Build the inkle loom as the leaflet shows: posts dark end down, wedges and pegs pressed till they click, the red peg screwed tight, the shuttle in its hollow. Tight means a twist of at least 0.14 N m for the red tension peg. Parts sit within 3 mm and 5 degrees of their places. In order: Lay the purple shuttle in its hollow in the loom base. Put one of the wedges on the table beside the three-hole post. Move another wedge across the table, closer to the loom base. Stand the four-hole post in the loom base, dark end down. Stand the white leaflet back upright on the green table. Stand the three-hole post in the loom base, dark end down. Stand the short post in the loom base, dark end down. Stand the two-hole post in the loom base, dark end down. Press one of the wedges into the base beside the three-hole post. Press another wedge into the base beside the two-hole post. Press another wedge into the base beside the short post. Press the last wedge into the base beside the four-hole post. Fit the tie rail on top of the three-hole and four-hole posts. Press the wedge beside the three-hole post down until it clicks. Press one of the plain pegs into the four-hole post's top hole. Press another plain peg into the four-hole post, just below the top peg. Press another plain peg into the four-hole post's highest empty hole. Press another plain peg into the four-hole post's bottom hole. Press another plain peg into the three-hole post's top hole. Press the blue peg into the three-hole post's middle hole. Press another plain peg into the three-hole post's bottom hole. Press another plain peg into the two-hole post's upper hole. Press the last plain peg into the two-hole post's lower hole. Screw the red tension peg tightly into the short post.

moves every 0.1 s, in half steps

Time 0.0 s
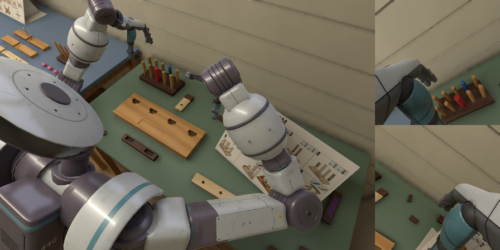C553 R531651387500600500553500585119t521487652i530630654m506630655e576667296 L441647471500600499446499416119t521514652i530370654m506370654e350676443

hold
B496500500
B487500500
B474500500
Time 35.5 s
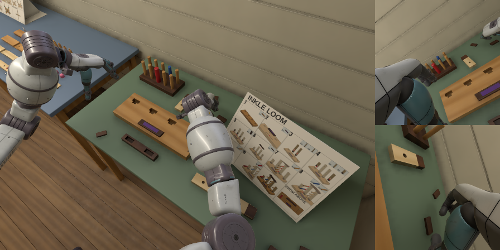C553 R530698408550586494508502600028t524524633i525592635m509555593e522659273 L411647409499600500442499418119t521514652i530370654m506370654e319676385

R524516512501542497500
R523514515501542497500
R525514514501542497500
R525514514502540499500e466494551
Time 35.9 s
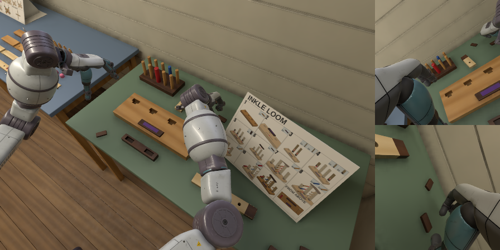C553 R535701410547586481536501593028t524524633i525592635m509555593e516660282 L411647409499600500442499418119t521514652i530370654m506370654e319676385

R525516514500540500500e463492548
R525516514500540500500
R522516513499534498500
R519512510501528497500
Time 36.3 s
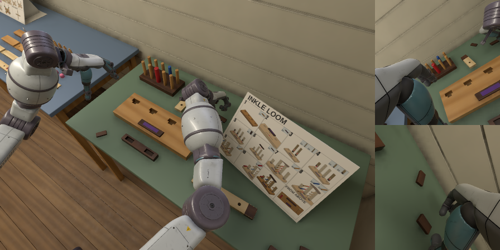C553 R540704413540587471558501581028t524524633i525592635m509555593e508659291 L411647409499600500442499418119t521514652i530370654m506370654e318676385

R515508507501520497500
R510506505500514500500
R505502502499508498500
hold
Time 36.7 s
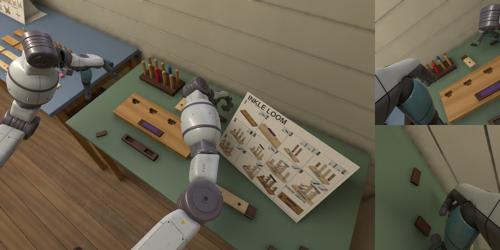C553 R541705413538587467565500576028t524524633i525592635m509555593e504658296 L411647409499600500442499418119t521514652i530370654m506370654e318676385

hold
R501500497500500500500
hold
R500504500
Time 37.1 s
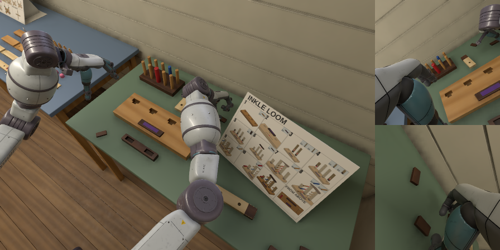C553 R542704413538587467565500576028t524524633i525592635m509555593e504659296 L411647408500600499442499418119t521514652i530370654m506370654e318676385

R498510501
R496516500
R497520497500498500500
R497520497
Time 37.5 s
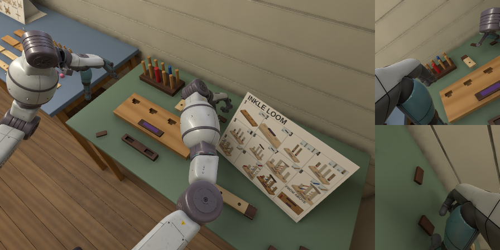C553 R541707413538587468565500576028t524524633i525592635m509555593e504660296 L411647409500600499442499418119t521514652i530370654m506370654e318676385

R497520497499498503500
R495516498
hold
hold
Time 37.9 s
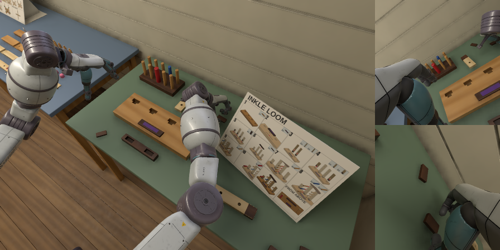C553 R540710412538587467564501576028t524524633i525592635m509555593e504662295 L411647409500600499442499418119t521514652i530370654m506370654e318676385

hold
hold
R501502502
R499506503
R499508503499498498500
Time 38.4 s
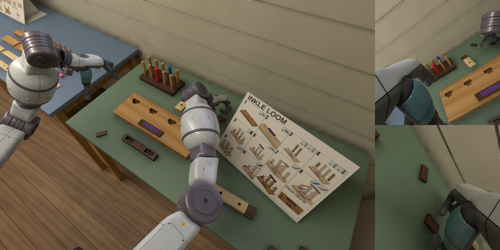C553 R540711413537587467564501576028t524524633i525592635m509555593e504662295 L411647409500600499442499418119t521514652i530370654m506370654e318676385

R498510501
R500510500
R502510499
R502508499
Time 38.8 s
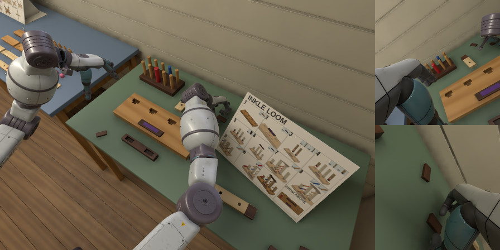C553 R540713413538586467564501577028t524524633i525592635m509555593e504663295 L411647409500600499442499418119t521514652i530370654m506370654e318676385

R500506500
R500506500
R500506500
R500506500
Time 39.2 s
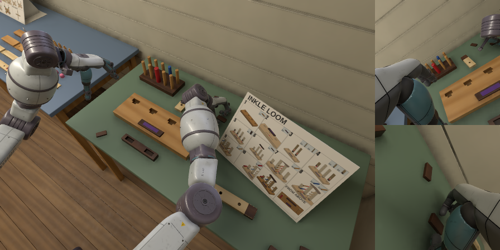C553 R540714413538586467564501577028t524524633i525592635m509555593e504663295 L411647409500600499442499418119t521514652i530370654m506370654e318676385

R500506500
R500506500
R500500500
R500500500500500500500
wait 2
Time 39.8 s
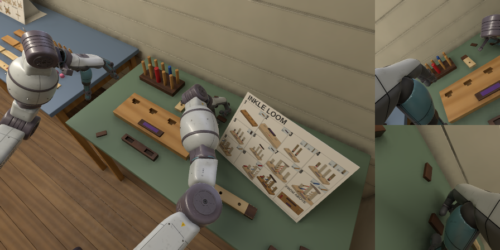C553 R540714413539586468564500577028t524524633i525591635m509555593e504664295 L411647409500600499442499418119t521514652i530370654m506370654e318676385

hold
hold
R500502500
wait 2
Rt500503500i500497500
Rt500504500i500495500
Rt500505500
Rt500504500i500495500
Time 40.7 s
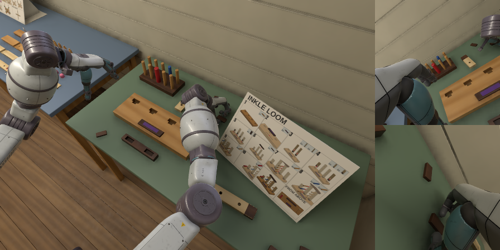C553 R540714413539586468564500577022t524528633i525587635m509555593e504664295 L411647408500600499442499418119t521514652i530370654m506370654e318676385

Rt500503500i500496501
Rt500503500i500496501
Ri501495501
Rt500503500i501495500
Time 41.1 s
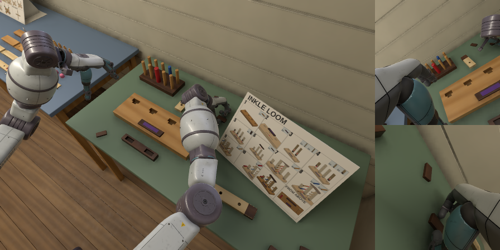C553 R540714413539586468564500577016t524532633i526583636m509555593e504664295 L411647408500600499442499418119t521514652i530370654m506370654e318676385

Rt500503500i501495500
Rt500503500i501495500
Rt500503500i501495500
Rt500503500i501495500
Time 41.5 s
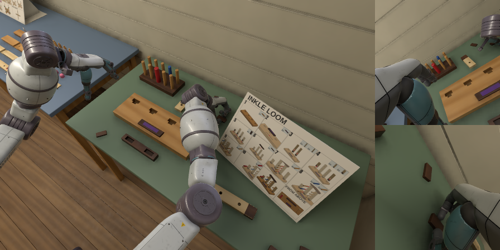C553 R540714413539586468564500577010t524535634i527577635m509555593e504664295 L411647408500600499442499418119t521514652i530370654m506370654e318676385

Rt500503500i500495500
Rt500501499i500498499
Rt501506497i501494497m500500497
Rt501511494i502489494m500499496
Rt501512495
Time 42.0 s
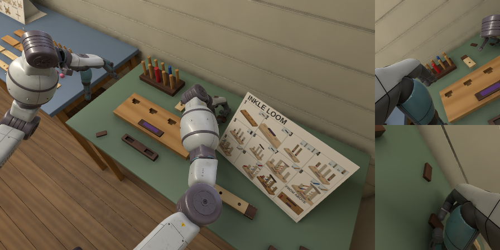C553 R540714413539586468564500577008t524537633i527576635m509554590e504664295 L411647408500600499442499418119t521514652i530370654m506370654e318676385

Rt501513495i502487494m500500496
Rm500500496
Rt501514495m500500496
Rm500500496
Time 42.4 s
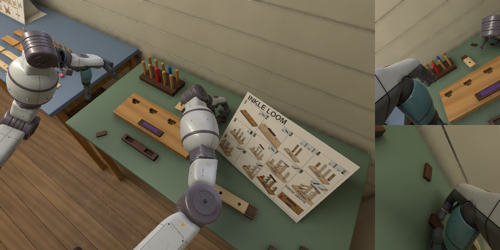C553 R540714413539586468564500577007t524537633i527576635m509554585e504664295 L411647408500600499442499418119t521514652i530370654m506370654e318676385

R500500500
R500484500m500500496
R499464498500498500500
R491446488497488499500t501510496i502490496m500500497
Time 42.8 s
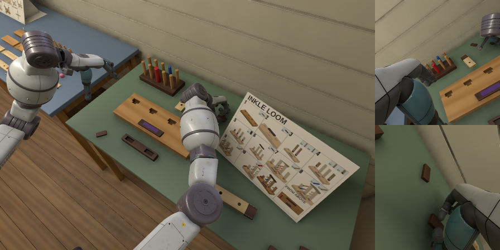C553 R540711413539586468564500577007t524537633i526576635m509554581e504663295 L411647409500600499442499418119t521514652i530370654m506370654e318676385

R479446478496478500500t501505498i501493498m500501498
R472458470495468498500
R470472466493464498500t501507497i501492497m500502499
R470482464493462498500t501509496i502491496m500501499e547496442
